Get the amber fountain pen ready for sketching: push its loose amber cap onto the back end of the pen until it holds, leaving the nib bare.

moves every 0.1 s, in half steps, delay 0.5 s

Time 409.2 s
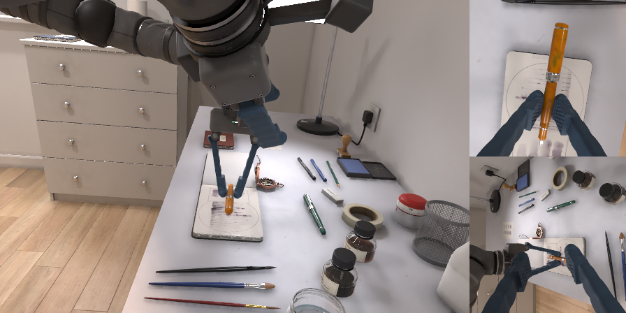C523 R514528349535563569514570430044e424503256 L505584398499599484400500506012e430509441

L500516500
L502508501
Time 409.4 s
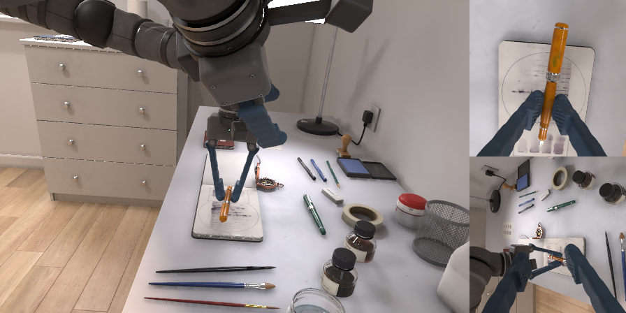C523 R514528349535563569514570430044e424503256 L504589400499600493401500510012e430511439

hold
L500502500
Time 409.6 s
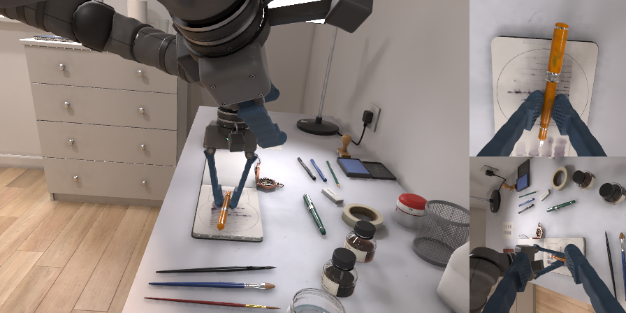C523 R514528349535563569514570430044e424503256 L504592401499600495401500511012e430511438

hold
hold
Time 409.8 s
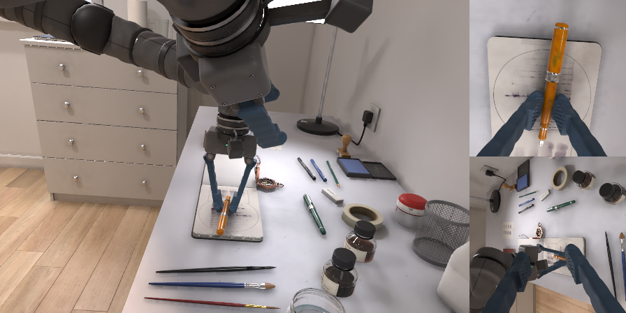C523 R514528349535563569514570430044e424503256 L504595401500600495401500511012e429512437

L500502500500500500518
hold
